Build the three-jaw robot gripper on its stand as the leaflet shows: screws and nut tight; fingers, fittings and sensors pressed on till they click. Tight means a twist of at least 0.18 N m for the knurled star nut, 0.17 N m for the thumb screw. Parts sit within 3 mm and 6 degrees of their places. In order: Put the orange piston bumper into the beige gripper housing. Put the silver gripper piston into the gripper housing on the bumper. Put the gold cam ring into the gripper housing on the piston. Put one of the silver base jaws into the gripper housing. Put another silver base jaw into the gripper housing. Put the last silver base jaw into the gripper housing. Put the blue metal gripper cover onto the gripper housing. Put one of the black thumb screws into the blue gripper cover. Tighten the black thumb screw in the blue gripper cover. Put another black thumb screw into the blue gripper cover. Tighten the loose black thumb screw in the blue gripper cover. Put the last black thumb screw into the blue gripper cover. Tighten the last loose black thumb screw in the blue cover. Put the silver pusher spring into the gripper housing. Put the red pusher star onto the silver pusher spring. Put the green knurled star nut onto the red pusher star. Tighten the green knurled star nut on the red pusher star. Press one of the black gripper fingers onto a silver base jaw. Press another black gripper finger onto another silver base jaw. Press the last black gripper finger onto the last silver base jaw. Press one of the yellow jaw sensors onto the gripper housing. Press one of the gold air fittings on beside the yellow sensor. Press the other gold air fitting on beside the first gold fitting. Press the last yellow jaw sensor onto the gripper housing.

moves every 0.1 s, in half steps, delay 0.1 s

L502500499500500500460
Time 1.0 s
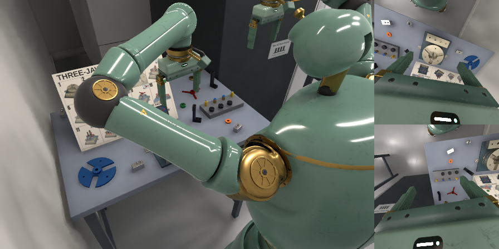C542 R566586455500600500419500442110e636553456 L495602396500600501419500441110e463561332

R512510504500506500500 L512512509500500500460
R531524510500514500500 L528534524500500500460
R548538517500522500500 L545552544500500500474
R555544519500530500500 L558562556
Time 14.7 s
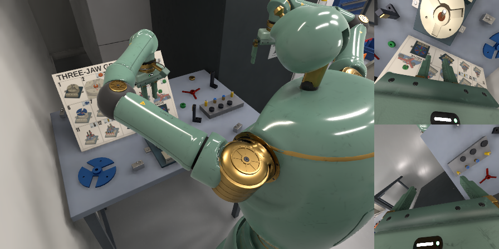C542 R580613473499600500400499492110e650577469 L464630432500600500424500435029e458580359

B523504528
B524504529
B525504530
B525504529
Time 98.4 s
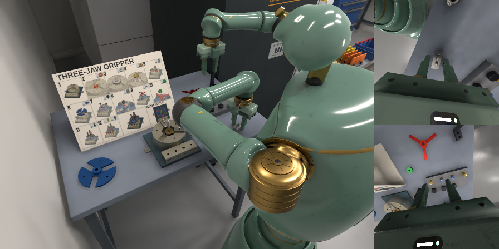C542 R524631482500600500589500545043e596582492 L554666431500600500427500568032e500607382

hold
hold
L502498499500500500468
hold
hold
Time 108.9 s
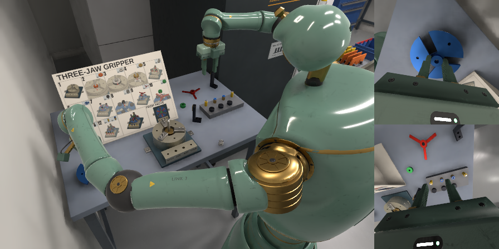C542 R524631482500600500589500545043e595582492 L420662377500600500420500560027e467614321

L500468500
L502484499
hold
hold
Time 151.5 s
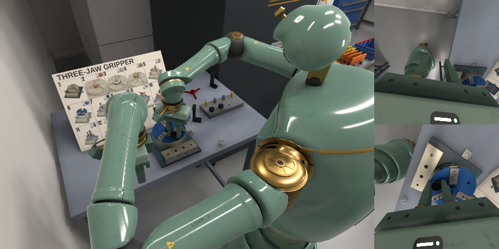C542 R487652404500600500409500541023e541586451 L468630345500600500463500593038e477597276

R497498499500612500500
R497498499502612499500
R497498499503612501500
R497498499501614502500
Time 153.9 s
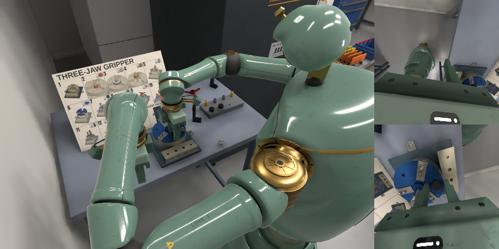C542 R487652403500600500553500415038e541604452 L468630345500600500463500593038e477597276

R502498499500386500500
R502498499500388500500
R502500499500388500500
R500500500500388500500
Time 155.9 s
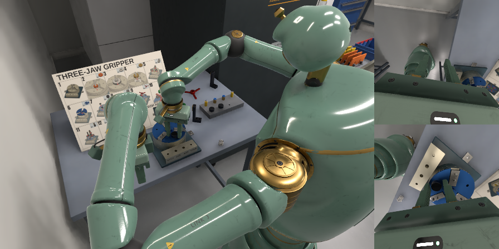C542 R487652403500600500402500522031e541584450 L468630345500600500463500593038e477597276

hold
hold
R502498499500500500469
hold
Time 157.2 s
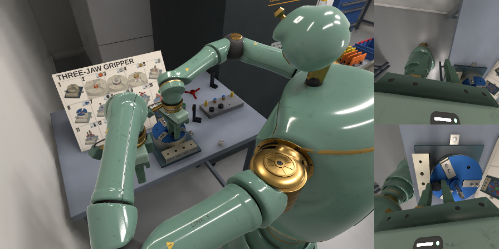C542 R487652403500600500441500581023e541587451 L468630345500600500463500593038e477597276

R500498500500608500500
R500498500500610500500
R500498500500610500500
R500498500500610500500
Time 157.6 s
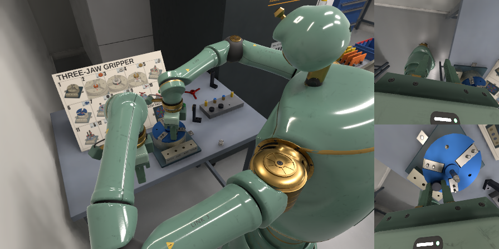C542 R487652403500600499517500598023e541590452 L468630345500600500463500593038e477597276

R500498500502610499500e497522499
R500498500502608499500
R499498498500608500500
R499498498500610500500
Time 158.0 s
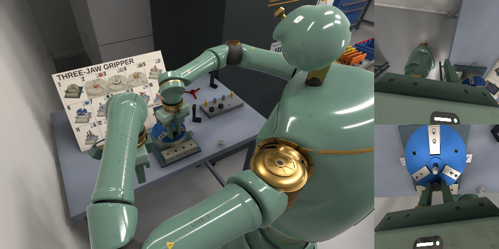C542 R487652403500600500583500556023e541594452 L468630345500600500463500593038e477597276

R499498498500610500500
R499498498500612500500
R497498499501612502500
R497498499501604502500
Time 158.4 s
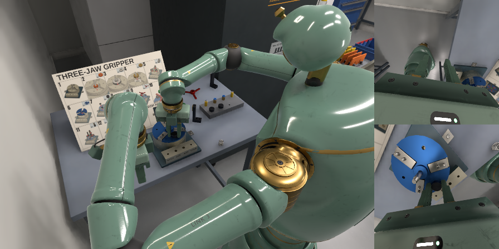C542 R487652403500600500598500479024e541598452 L468630345500600500463500593038e477597276

R498498501500566500500
R498498501500526500500
hold
hold
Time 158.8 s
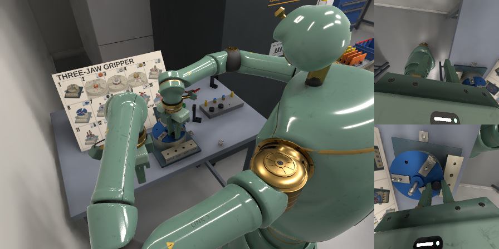C542 R487652403500600500576499435023e541600452 L468630345500600500463500593038e477597276

R498498501500522500500
R498498501500538500500
R500498500501530502500
hold
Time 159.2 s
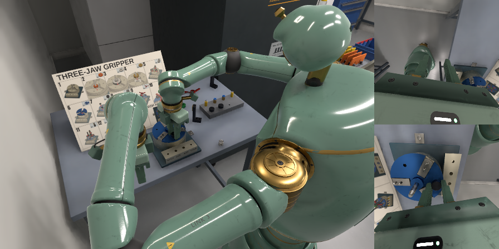C542 R487652403501600499567499426024e541601452 L468630345500600500463500593038e477597276

hold
hold
R501498502500502500514
R501498502500502500513
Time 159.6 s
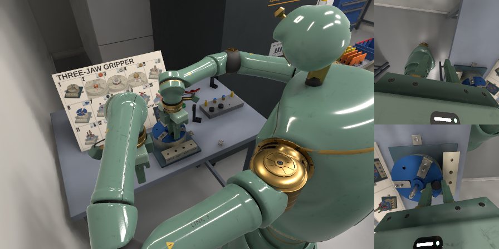C542 R487652403500600500563500422023e541602452 L468630345500600500463500593038e477597276

hold
hold
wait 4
R501500497
hold
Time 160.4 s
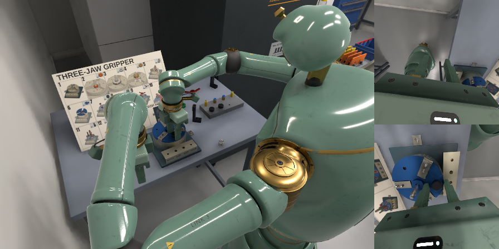C542 R487652403500600500563500422036e541602452 L468630345500600500463500593038e477597276

hold
hold
R502468499
R503434503
R519414523502500499500
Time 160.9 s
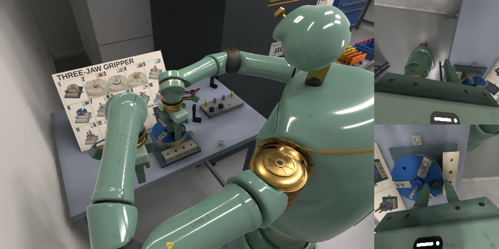C542 R487650403500600500562500422036e541600452 L468630345500600500463500593038e477597276

R538416548e529454547
R558446575
R571480594499496498500
R577502600499470498500
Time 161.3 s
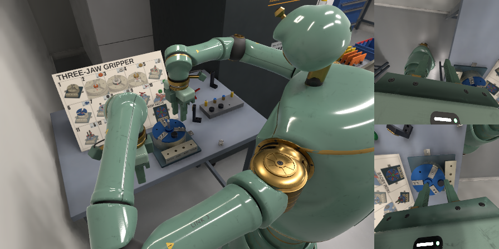C542 R494634413499600500562501422036e547591461 L468630345500600500463500593038e477597276

R577512600499440498500
R576520596501418497500
R574526595501408497500
R571532594501404497500
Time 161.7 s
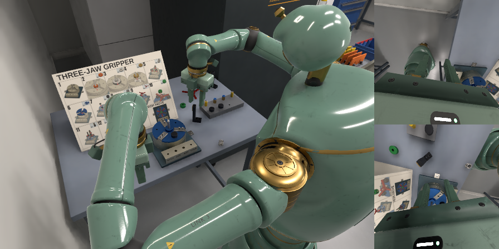C542 R510636434499600500587501450036e565591480 L468630345500600500463500593038e477597276

R570540590499404498500
R560552574499412498500
R544562554499424498500
R526560531502450499500
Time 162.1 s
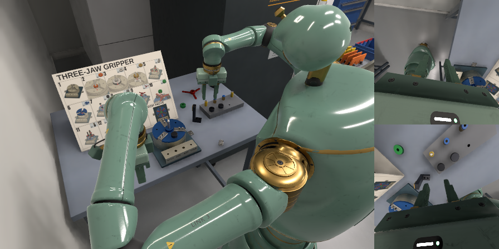C542 R524645452500600499599500517036e585592491 L468630345500600500463500593038e477597276

R510548511502476499500
R503526501500492500500
hold
hold
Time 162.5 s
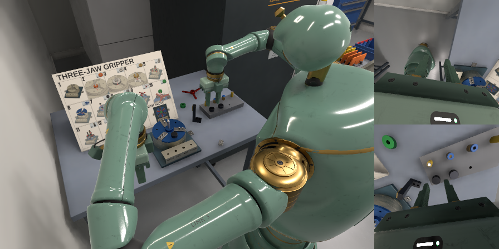C542 R527655456500600500592500540036e589596493 L468630345500600500463500593038e477597276

R500498500
R500500500
R499510498
R497520499
R497526499
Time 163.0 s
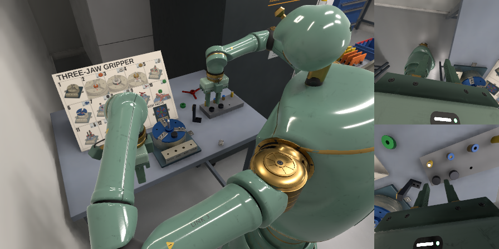C542 R527656456500600500592500540036e589597493 L468630345500600500463500593038e477597276

R500528500
R502524499
R502518499
R500510500
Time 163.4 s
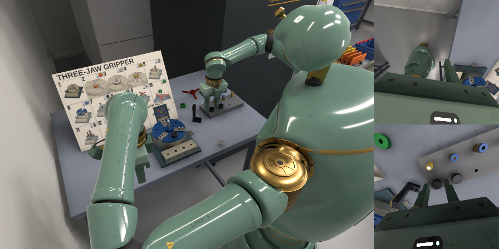C542 R527662456500600500592500540036e589600493 L468630345500600500463500593038e477597276

hold
hold
R502498499
R502498499500500500464
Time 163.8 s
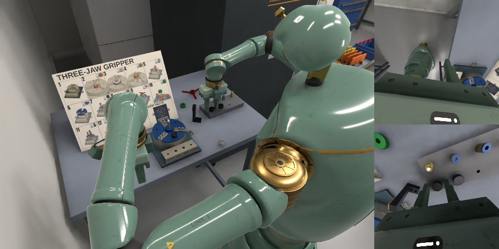C542 R526663456500600500592500540036e589600493 L468630345500600500463500593038e477597276

hold
hold
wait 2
R502492499
R500484500
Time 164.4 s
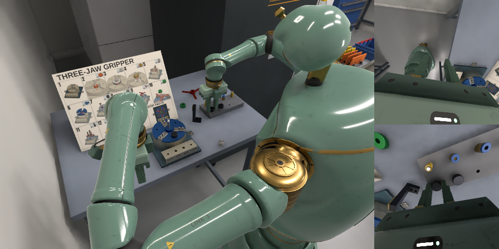C542 R527663456500600500592500540024e589600493 L468630345500600500463500593038e477597276

R500474500
R502466499
R502460499
R500458500
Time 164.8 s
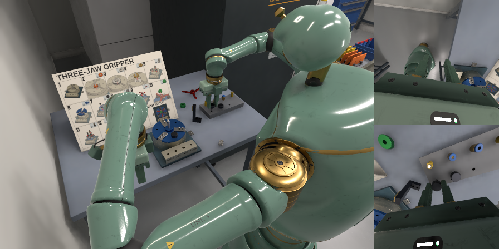C542 R527657456500600500592500540024e589598493 L468630345500600500463500593038e477597276

R499472498
hold
R502498499
hold
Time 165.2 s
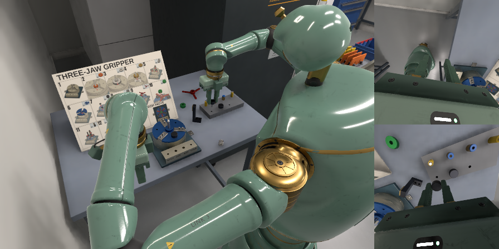C542 R526653456500600500592500540024e589595493 L468630345500600500463500593038e477597276

R499494498501496502500
R491472493503476501500
R483450487502452499500
R471448476499430498500
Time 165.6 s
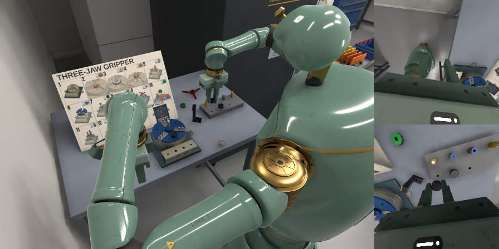C542 R525649455500600501586500551024e588593492 L468630345500600500463500593038e477597276

R460458470500414500500
R454468465500406500500
R451476462498404501500
R450480460498402501500
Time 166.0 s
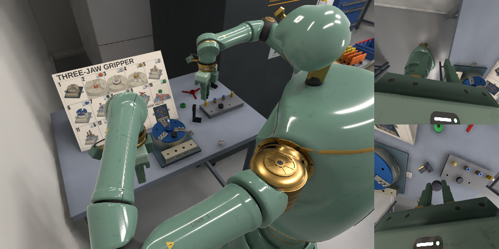C542 R516640449501600500539499592024e579585488 L468630345500600500463500593038e477597276

R451482462500402500500
R451484462501404502500
R450488460499404503500
R448488461498402501500
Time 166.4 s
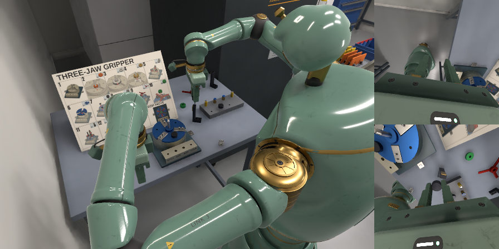C542 R505637440500600500468500595024e568580480 L468630345500600500463500593038e477597276

R448488461500402500500
R448490461500404500500
R448492461498404501500
R448492461498404501500
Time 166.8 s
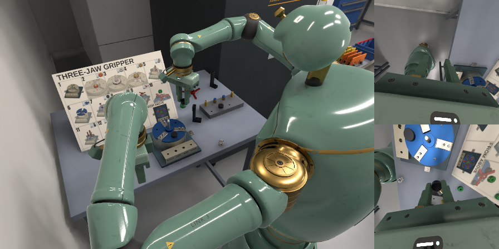C542 R494635432501600500414501550024e557576470 L468630345500600500463500593038e477597276

R448494461499402503500
R447498459501402502500
R448500461501404502500
R450504460500404500500
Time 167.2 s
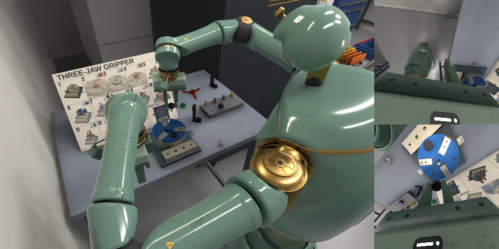C542 R483635423501600500402501481024e548575458 L468630345500600500463500593038e477597276

R451512462498404501500
R453528463498408501500
R460544470501416502500
R474548481501442502500
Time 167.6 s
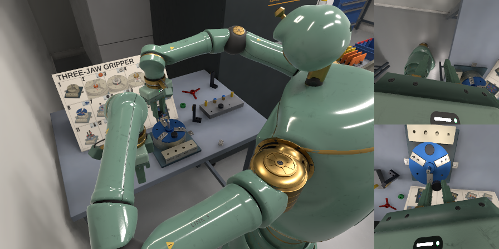C542 R472639416501600500436500423024e540578444 L468630345500600500463500593038e477597276

R491544493501470502500
R500528500
hold
R502500499500500500500
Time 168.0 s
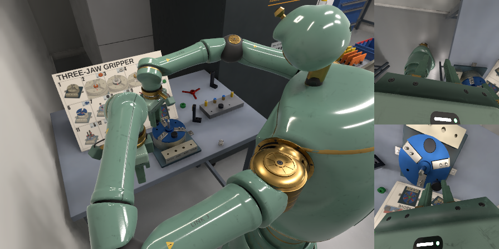C542 R470647414500600500453500412024e537584440 L468630345500600500463500593038e477597276

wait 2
R500500500
R499504498
R501506497
R502508499
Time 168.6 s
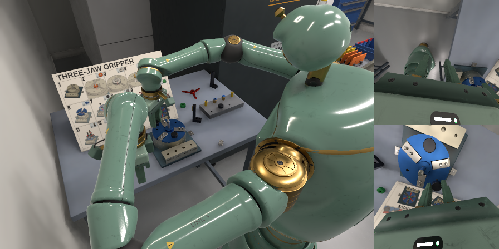C542 R470647414500600500453500412024e537585440 L468630345500600500463500593038e477597276

R501508502
R500506500
hold
R502500499
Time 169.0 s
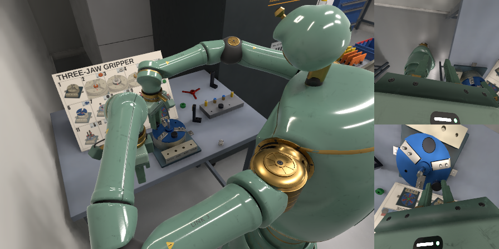C542 R470649414500600500453500412024e537586440 L468630345500600500463500593038e477597276

hold
hold
R500504500
R500508500
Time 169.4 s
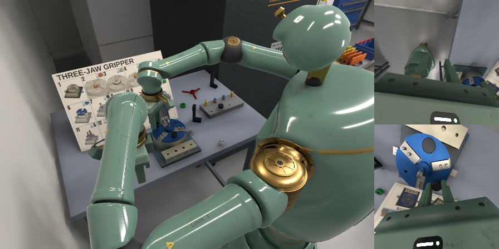C542 R470649414500600500453500412024e537586440 L468630345500600500463500593038e477597276

R502510499
R502508499
hold
R500502500
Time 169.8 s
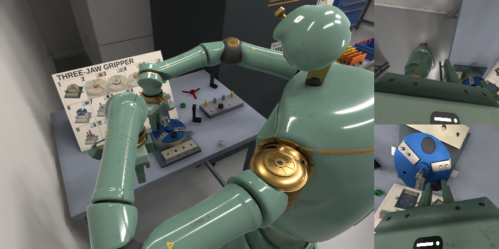C542 R470651414500600500453500412024e537587440 L468630345500600500463500593038e477597276

hold
hold
R500502500500546500500
R500502500500592500500
R500502500500612500500
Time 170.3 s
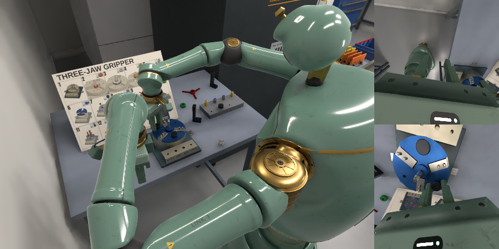C542 R470651414500600500435500424024e537587440 L468630345500600500463500593038e477597276

R500502500500612500500
R500502500500614500500
R500502500501614502500
R500502500501614502500e500512506
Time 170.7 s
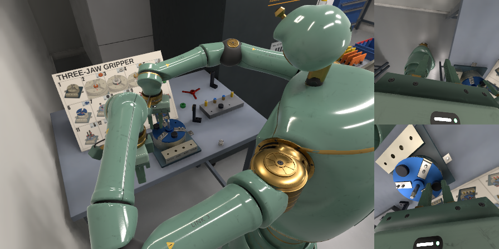C542 R470651414500600500400500497024e537588440 L468630345500600500463500593038e477597276

R500500500500614500500
R500500500500614500500
R500500500501614502500
R500500500501612502500
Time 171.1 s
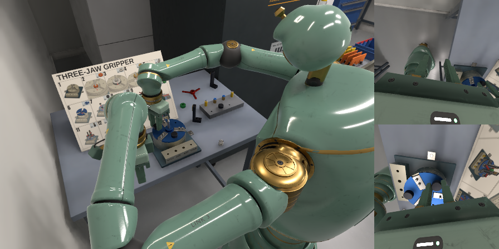C542 R470651414500600500431500572024e537589441 L468630345500600500463500593038e477597276

R500500500501612502500
R502500499501614502500
R502500499500614500500
R502500499500612500500
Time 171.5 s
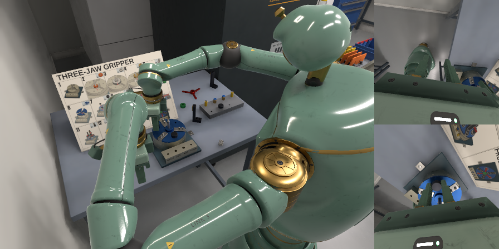C542 R470651414500600500507500600024e537590441 L468630345500600500463500593038e477597276

R502500499500612500500
R502500499500612500500
R501498497500612500500
R501498497500612500500e497514499
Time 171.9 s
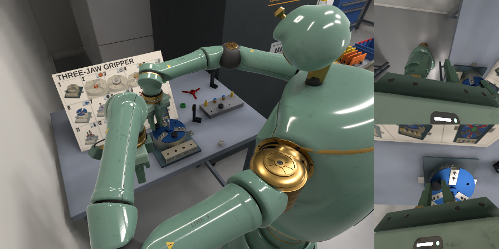C542 R470651414500600500578500562024e537591442 L468630345500600500463500593038e477597276

R501498497500612500500
R499498498500612500500
R499498498500612500500
R499498498500612500500
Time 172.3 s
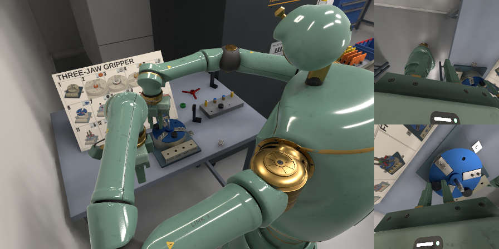C542 R470651414500600500599500484023e537594442 L468630345500600500463500593038e477597276

R499498498500614500500
R499498498500614500500
R499498498501612502500
R499496498501612502500
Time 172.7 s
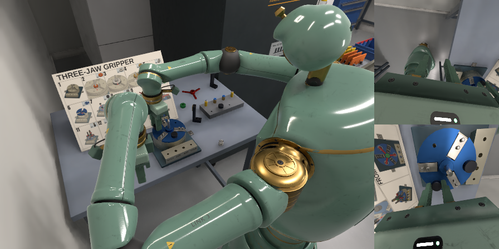C542 R470651414501600500554500416023e537596442 L468630345500600500463500593038e477597276

R499496498499604503500e499520503
R497496499499566503500
hold
R497496499501504502500
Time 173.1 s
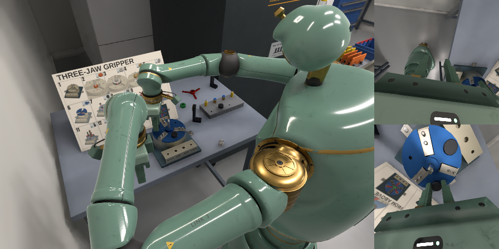C542 R470652414501600500497500400023e537599442 L468630345500600500463500593038e477597276

hold
hold
R497496499501452502515
R497496499500406500508
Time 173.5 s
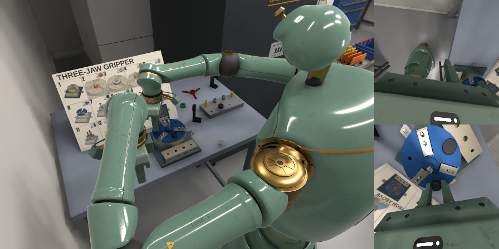C542 R470652414501600500500500400023e537599442 L468630345500600500463500593038e477597276

R499498498500386500500
R502500499500386500500
R503498501500388500500
R500498500500388500500
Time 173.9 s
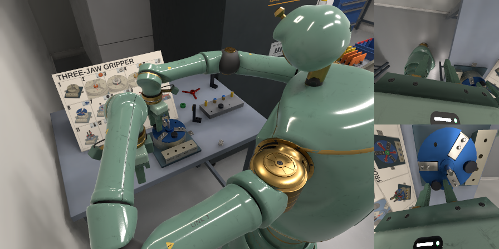C542 R470651414500600500573500432031e537596442 L468630345500600500463500593038e477597276

R500498500500386500500
R500498500500386500500
R502498499500388500500
R502500499500388500500
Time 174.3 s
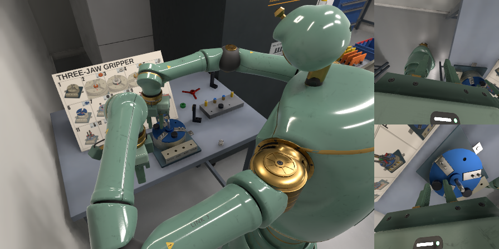C542 R470651414500600500600500509031e537594442 L468630345500600500463500593038e477597276

R503500501500388500500
R500498500500386500500e500498500
R500498500500388500500
R502500499500388500500
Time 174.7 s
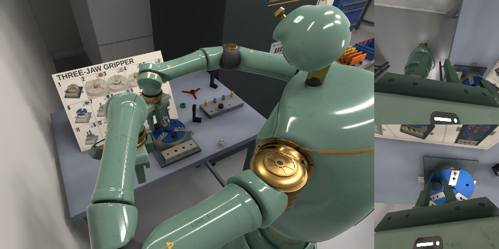C542 R470651414500600500560500580031e537592442 L468630345500600500463500593038e477597276

R502498499500388500500
R500498500500388500500
R500498500500388500500
R502500499499388498500
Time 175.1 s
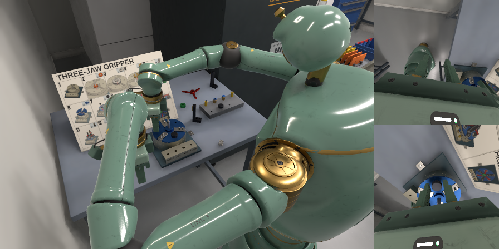C542 R470651414500600500482500598031e537591441 L468630345500600500463500593038e477597276

R502500499500386500500
R500498500500386500500
R503498501500388500500
R502498499500388500500
